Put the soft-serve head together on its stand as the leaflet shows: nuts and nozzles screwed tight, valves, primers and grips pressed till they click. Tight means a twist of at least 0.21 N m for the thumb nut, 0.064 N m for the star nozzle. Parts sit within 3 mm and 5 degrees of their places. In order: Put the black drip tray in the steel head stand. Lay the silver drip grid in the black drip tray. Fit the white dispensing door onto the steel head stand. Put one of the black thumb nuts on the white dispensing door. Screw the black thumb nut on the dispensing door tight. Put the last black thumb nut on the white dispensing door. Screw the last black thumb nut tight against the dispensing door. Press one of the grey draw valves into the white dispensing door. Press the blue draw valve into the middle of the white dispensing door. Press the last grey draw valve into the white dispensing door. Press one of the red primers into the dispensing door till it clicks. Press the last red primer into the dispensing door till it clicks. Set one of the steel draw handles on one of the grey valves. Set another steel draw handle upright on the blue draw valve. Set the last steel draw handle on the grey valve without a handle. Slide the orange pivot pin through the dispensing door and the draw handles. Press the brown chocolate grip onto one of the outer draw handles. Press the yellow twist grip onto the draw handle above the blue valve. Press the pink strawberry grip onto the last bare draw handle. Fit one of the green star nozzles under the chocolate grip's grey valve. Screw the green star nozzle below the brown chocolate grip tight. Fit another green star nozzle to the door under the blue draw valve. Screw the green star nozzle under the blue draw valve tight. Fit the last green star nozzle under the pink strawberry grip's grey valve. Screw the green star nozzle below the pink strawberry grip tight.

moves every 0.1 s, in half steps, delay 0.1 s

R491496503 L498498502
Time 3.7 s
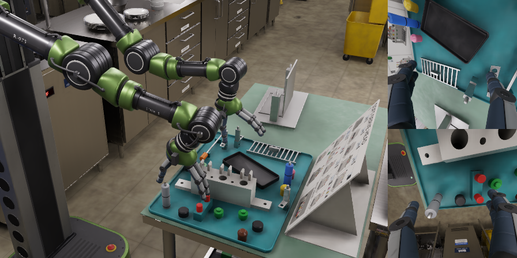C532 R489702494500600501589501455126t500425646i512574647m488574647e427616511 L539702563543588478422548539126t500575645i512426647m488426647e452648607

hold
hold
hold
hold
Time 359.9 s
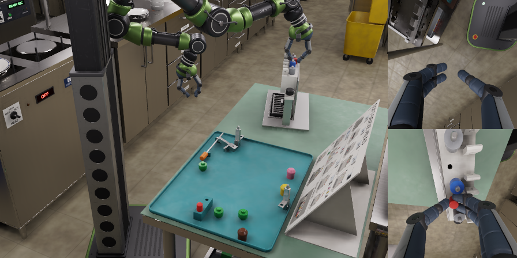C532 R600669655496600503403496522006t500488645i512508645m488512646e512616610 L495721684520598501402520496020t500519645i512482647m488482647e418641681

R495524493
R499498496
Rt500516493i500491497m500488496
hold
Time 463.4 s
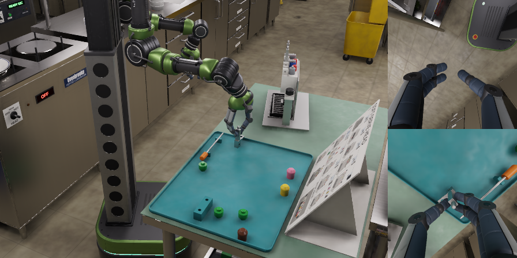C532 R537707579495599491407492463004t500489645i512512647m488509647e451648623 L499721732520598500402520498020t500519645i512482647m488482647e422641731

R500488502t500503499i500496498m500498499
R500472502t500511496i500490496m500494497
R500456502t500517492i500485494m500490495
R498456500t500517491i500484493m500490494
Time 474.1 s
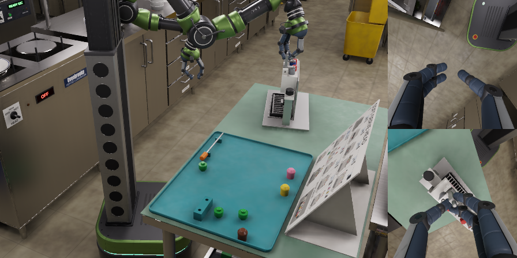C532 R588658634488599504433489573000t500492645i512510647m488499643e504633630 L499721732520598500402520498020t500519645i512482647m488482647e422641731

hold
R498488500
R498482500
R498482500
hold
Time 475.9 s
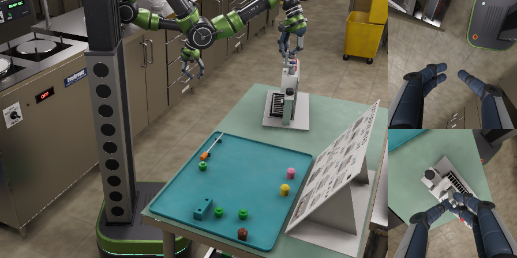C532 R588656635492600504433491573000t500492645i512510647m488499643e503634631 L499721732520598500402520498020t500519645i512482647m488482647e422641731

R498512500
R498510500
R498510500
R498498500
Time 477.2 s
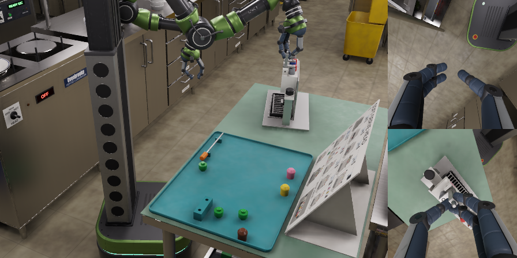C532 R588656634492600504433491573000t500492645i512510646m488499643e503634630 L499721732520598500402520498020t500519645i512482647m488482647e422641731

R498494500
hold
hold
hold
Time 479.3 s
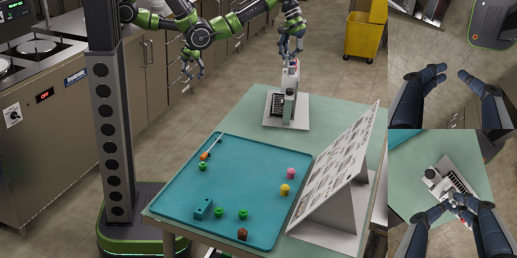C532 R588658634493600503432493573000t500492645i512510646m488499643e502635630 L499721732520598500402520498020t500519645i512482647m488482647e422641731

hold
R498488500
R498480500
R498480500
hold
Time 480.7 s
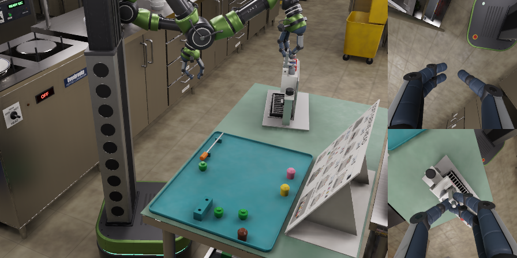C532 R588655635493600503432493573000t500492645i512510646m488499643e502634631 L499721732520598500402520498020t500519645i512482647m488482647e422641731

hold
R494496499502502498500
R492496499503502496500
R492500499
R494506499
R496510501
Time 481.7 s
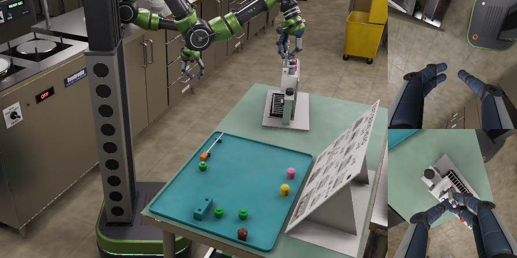C532 R587658635495600504432493573000t500492645i512510646m488499643e500635630 L499721732520598500402520498020t500519645i512482647m488482647e422641731

R496498499
hold
hold
hold
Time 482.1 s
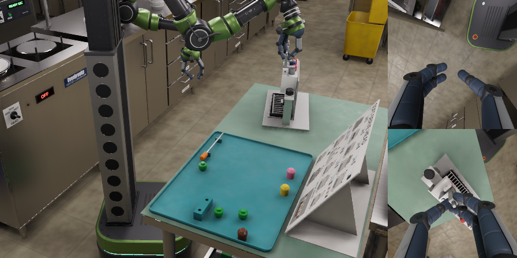C532 R587658635495600504432493573000t500492645i512510646m488499643e500635630 L499721732520598500402520498020t500519645i512482647m488482647e422641731

hold
hold
Rt500512494i500483492m500495497
Rt500505498i500493497m500498499
Rt500499500i500501500m500501500
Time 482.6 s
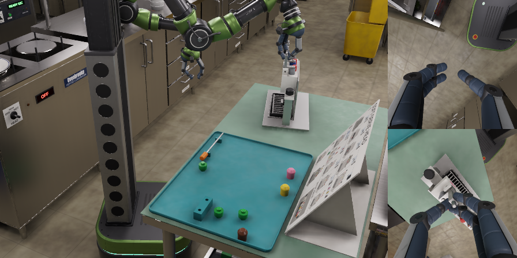C532 R587658635495600505432493573000t500492645i512510646m488499643e500635630 L499721732520598500402520498020t500519645i512482647m488482647e422641731

Rt500498500i500502500m500502500
Rt500497500i500503500m500503500
Rt500496500i500503500m500504500
Rt500490500i500509500m500514502
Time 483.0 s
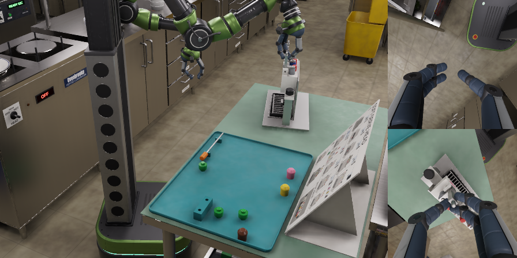C532 R587658635495600505432493573001t500489645i512513647m488501643e500635630 L499721732520598500402520498020t500519645i512482647m488482647e422641731

Rt500490500i500507500m500515503
Rt500494500i500504500m500513502
hold
Rm500504501
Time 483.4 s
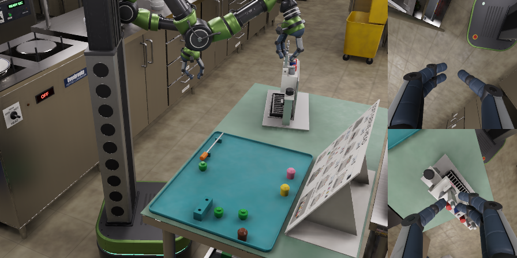C532 R587658635495600505432493573021t500480645i512519647m488516646e500635630 L499721732520598500402520498020t500519645i512482647m488482647e422641731

R498488500
R496476499
R498454500m500501500
R498438498
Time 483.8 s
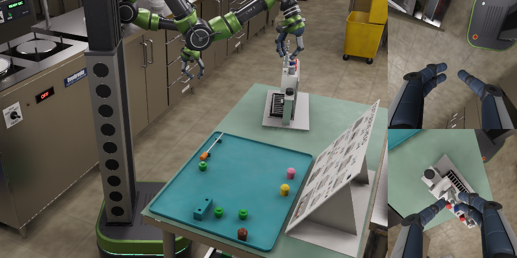C532 R587656635495600505432493573022t500480645i512519647m488518647e501635630 L499721732520598500402520498020t500519645i512482647m488482647e422641731

R480438496
R454454494
R440482493
R442506494
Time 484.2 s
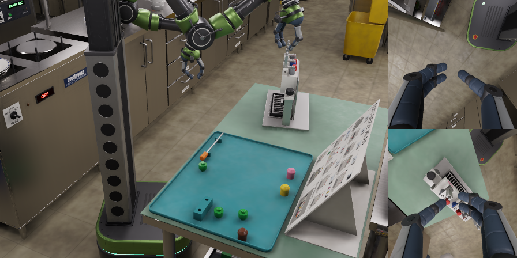C532 R583647634495600505432493573022t500480645i512519647m488519646e502634630 L499721732520598500402520498020t500519645i512482647m488482647e422641731

R460514495
R478510496
hold
hold
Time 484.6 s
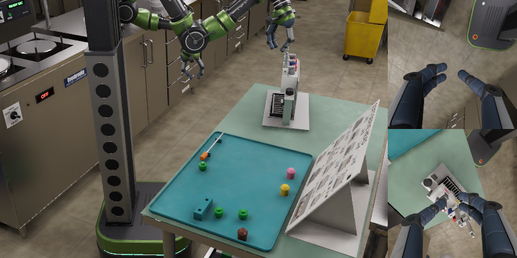C532 R577648633495600505432493573022t500480645i512519647m488519646e496637630 L499721732520598500402520498020t500519645i512482647m488482647e422641731

hold
hold
B500498499
B502490494
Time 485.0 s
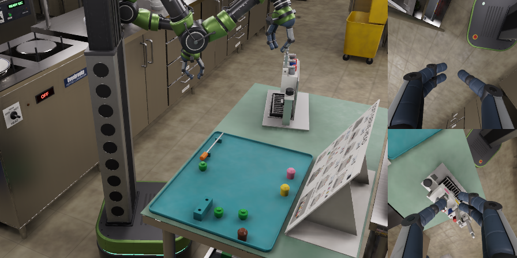C532 R577648633495600505432493573022t500480645i512519647m488519646e496637629 L499721732520598500402520498020t500519645i512482647m488482647e422641731

B504478487
B506465480
B508454474
B510445469
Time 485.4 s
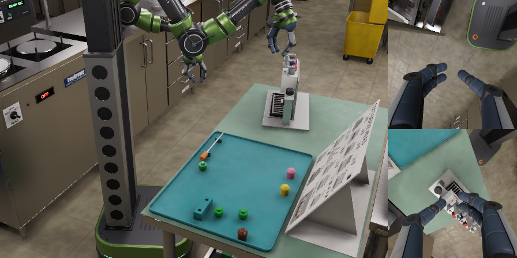C532 R577648618495600504436494576022t500480645i512519647m488519646e496637619 L503722720520598499402520502020t500519645i512482647m488482647e425641724

B510441465
B510440465
B509442466
B508447469
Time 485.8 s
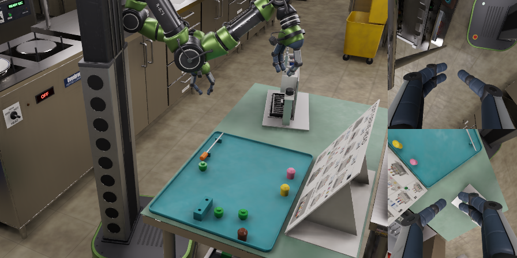C532 R573649576495600506444493582022t500480645i512519647m488519646e493638589 L511721685519598498403520513020t500519645i512482647m488482647e433641700

B507455473
B506465480
B504477487
hold
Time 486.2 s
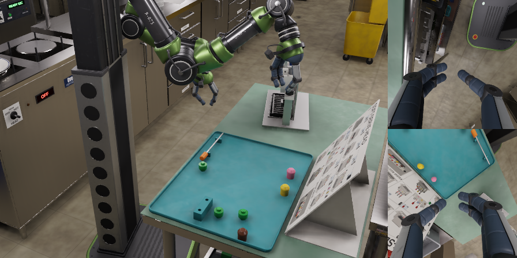C532 R567648548496600506450493586022t500480645i512519647m488519646e488638564 L513721662519598497404520520020t500519645i512482647m488482647e437641680

hold
hold
hold
hold
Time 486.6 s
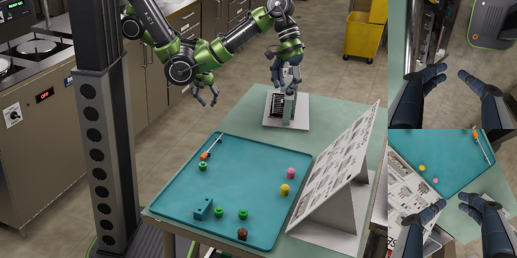C532 R567648548496600505450493586022t500480645i512519647m488519646e488637562 L513722662519598496404520520020t500519645i512482647m488482647e438641677

hold
hold
hold
R497498504
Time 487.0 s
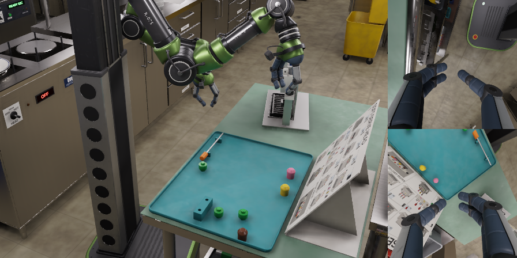C532 R567648547496600506450493586022t500480645i512519647m488519646e488637562 L513721661519598496404520520020t500519645i512482647m488482647e438641677

hold
hold
hold
hold
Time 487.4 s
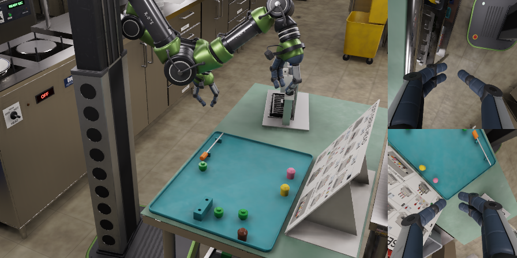C532 R567648548496600506450493586022t500480645i512519647m488519646e488637562 L513721661519598496404520520020t500519645i512482647m488482647e438641677

R484512499500498498500t500494500i500506500m500506500
R469524503500494498500
R446544509501488496500
R429558512503484496500
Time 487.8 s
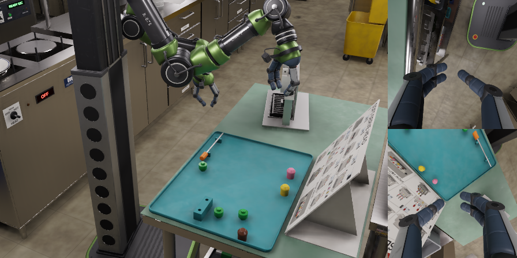C532 R564651548496600506449493585032t500475645i512524647m488523647e485639562 L513721661519598496404520520020t500519645i512482647m488482647e438641677

R412574515503480494500
R404582513503476494500
R400590513505472493500
R399592510505470493500
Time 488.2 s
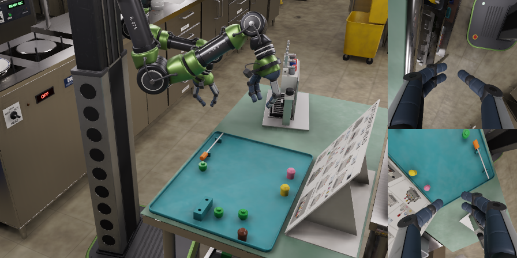C532 R550664550499600507438494578034t500474645i512525647m488525647e466645562 L513721661519598496404520520020t500519645i512482647m488482647e438641677

R399592510505470493500
R399590510505468493500
R401590511507468493500
R401592511507470493500
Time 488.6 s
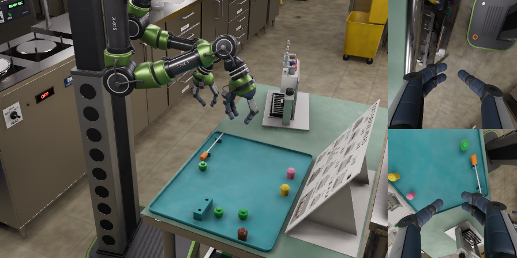C532 R533679552501600510424494565034t500474645i512525647m488525647e440648563 L513721661519598496404520520020t500519645i512482647m488482647e438641677

R403594511507472493500
R405594511507472493500
R411592510507474493500
R419588510505478495500
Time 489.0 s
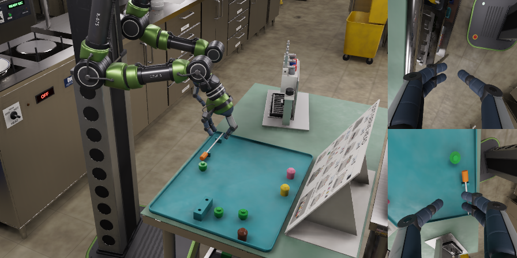C532 R517695553502599515414495551034t500474645i512525647m488525647e418644567 L513721661519598496404520520020t500519645i512482647m488482647e438641677

R437576509503486496500
R456560506502490498500
R475538504
hold
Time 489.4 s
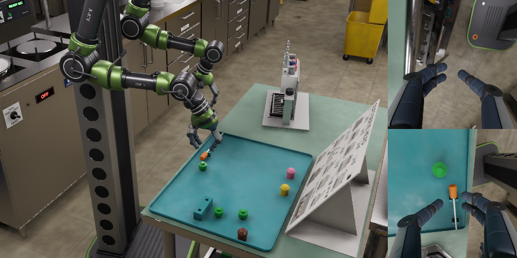C532 R507708555503599517410495543034t500474645i512525647m488525647e407639572 L513721661519598496404520520020t500519645i512482647m488482647e438641677

hold
hold
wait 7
R502500500
hold
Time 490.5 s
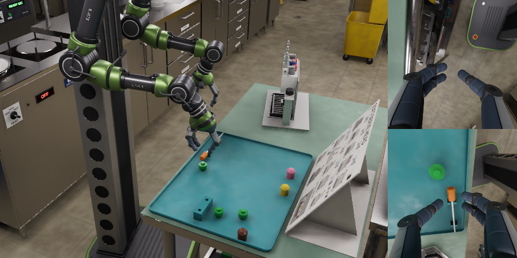C532 R506709555503598517410495542034t500474645i512525647m488525647e406639572 L513721661519598496404520520020t500519645i512482647m488482647e438641677

hold
hold
R502512500
R502522502498502500500
R502536502
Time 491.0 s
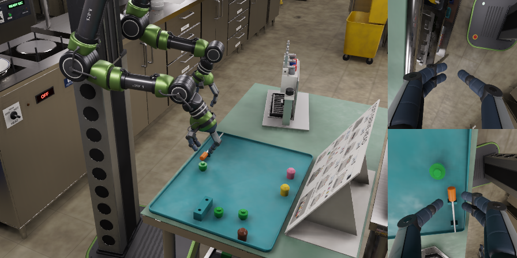C532 R507710555503598517410495542034t500474645i512525647m488525647e406639572 L513721661519598496404520520020t500519645i512482647m488482647e438641677

R501540504
R502536502500502498500
R502526502
R500514500
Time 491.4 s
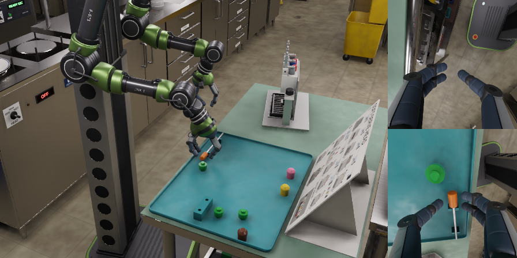C532 R507716555503599516410496543034t500474645i512525647m488525647e407640571 L513721661519598496404520520020t500519645i512482647m488482647e438641677

R500506500500500500500
hold
hold
hold
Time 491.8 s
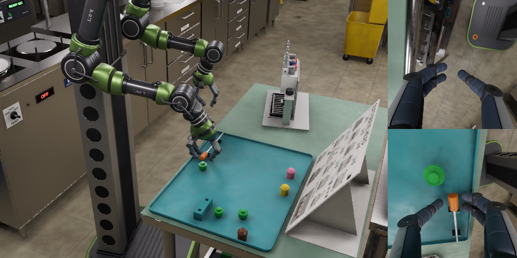C532 R507718555503599517410496544034t500474645i512525647m488525647e408640571 L513721661519598496404520520020t500519645i512482647m488482647e438641677

Rt500504500i500495500m500496500
Rt500505500m500495500
Ri500495500
Rt500505500i500494500m500495500
Rt500505500i500495500m500495500
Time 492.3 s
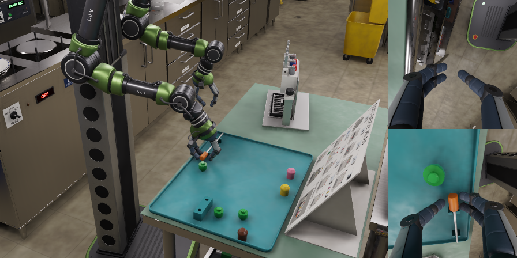C532 R507718555503599517410496544025t500478645i512520647m488520647e408640571 L513721661519598496404520520020t500519645i512482647m488482647e438641677

Rt500505500i500494500m500495500
Rt500505500i500494500m500495500
Rt500505500i500494500m500495500
Rt500503499i500496499m500497499
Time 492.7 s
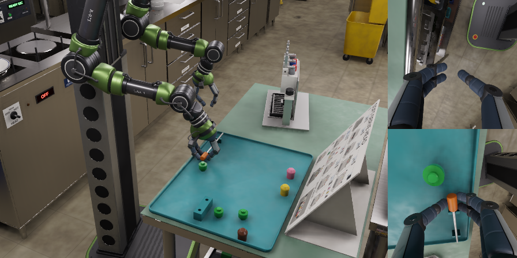C532 R507718555503599517410496544015t500483646i512515647m488516647e408640571 L513721661519598496404520520020t500519645i512482647m488482647e438641677

Rt500511495i500490496m500491496
R500498500t500519490i500484492m500485493
R500490500t500521490i500483492m500483493
R500480500t500521490i500483492
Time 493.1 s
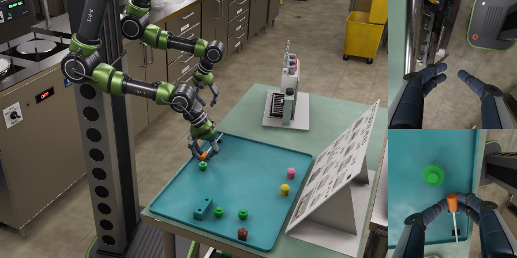C532 R507718555503599517410496544012t500485644i512514647m488515646e408640571 L513721661519598496404520520020t500519645i512482647m488482647e438641677

R500464500m500483493
R500454500
R500462500t500520491
R500478500
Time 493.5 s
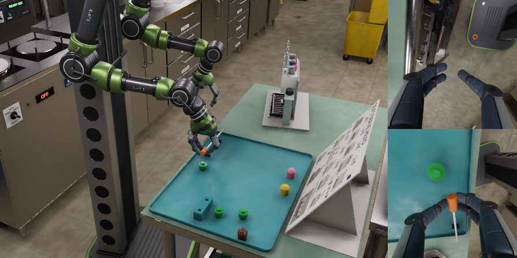C532 R507712555504599517410496544011t500486644i512513646m488515646e407639571 L513721661519598496404520520020t500519645i512482647m488482647e438641677

hold
hold
hold
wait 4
R515488507500498500500
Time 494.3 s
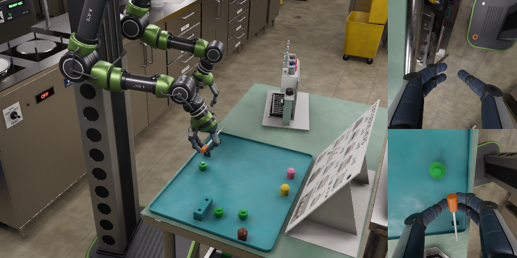C532 R507710555503599517410496544011t500486644i512513646m488515646e406639571 L513721661519598496404520520020t500519645i512482647m488482647e438641677

R534476514
R561460523500494500500
R580448529502492498500
R594438533502490498500
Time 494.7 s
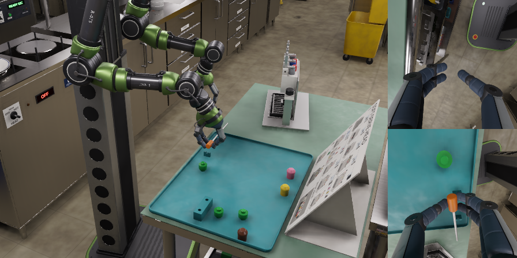C532 R513706558503599517409496542011t500486644i512513646m488515646e410641568 L513721661519598496404520520020t500519645i512482647m488482647e438641677

R601434536502490498500
R603432539502490500500
R602432541504488501500
R602434541504488499500
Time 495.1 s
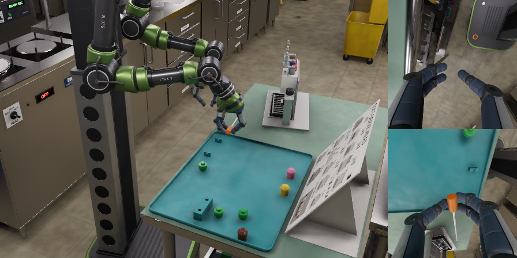C532 R531695564502598518407496536011t500486644i512513646m488515646e424645564 L513721661519598496404520520020t500519645i512482647m488482647e438641677

R604434541504488499500
R605434539502488498500
R605432537502488498500
R605434537502488498500
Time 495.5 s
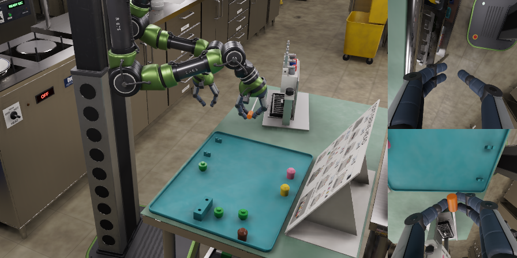C532 R549684571501598520404495529011t500486644i512513646m488515646e444648563 L513721661519598496404520520020t500519645i512482647m488482647e438641677

R602436541504488499500
R596444544502490500500
R587454546502492500500
R571470545502494498500
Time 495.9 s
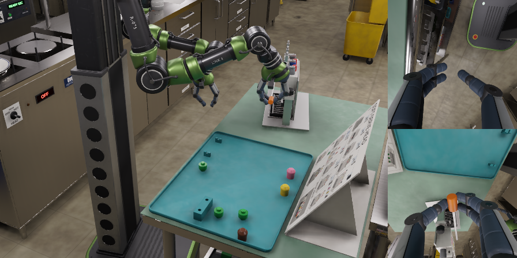C532 R566674578500598521403495523011t500486644i512513646m488515646e465646564 L513721661519598496404520520020t500519645i512482647m488482647e438641677

R554484540502496498500
R530494526
hold
hold
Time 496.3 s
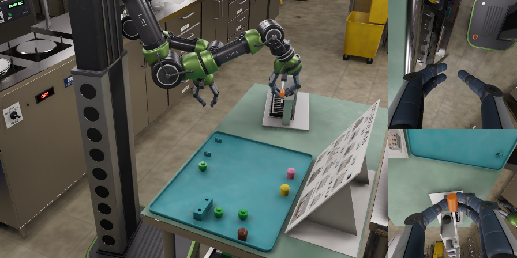C532 R575672585499598522402495520011t500486644i512513646m488515646e476642566 L513721661519598496404520520020t500519645i512482647m488482647e438641677

R498498500
hold
hold
hold
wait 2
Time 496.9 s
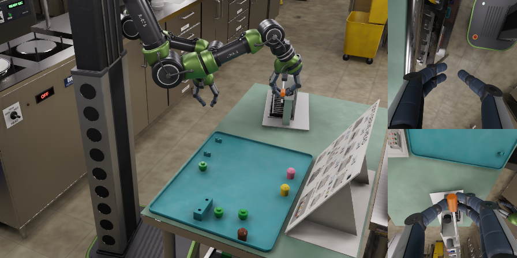C532 R575671585500598522402495521011t500486644i512513646m488515646e476642567 L513721661519598496404520520020t500519645i512482647m488482647e438641677

hold
hold
R494498499
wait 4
R502496502
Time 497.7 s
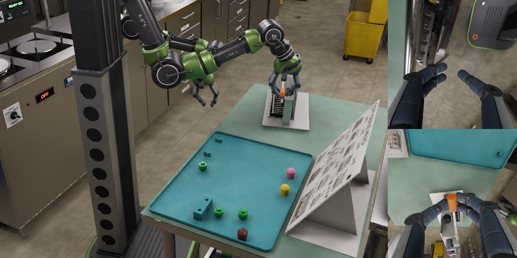C532 R575671585500598522402495521011t500486644i512513646m488515646e476642567 L513721661519598496404520520020t500519645i512482647m488482647e438641677

R505496507
R504496511
R502498513
R500500512
